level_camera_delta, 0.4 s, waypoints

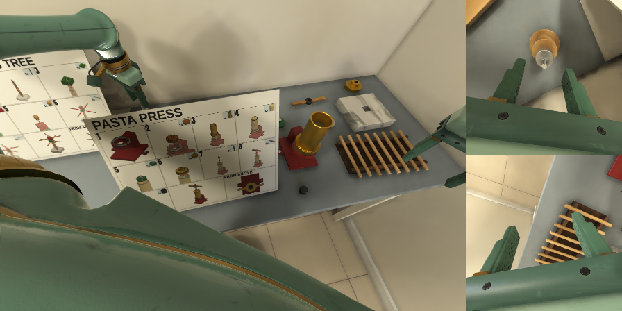R 393 324 163, 0 100 0, -69 0 73, 69. L -313 428 464, 0 100 0, -82 0 57, 48. Base. Camera 546, 0 86 51, 100 0 0

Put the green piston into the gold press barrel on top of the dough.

R500500500 L499550500500500500500 B500500500
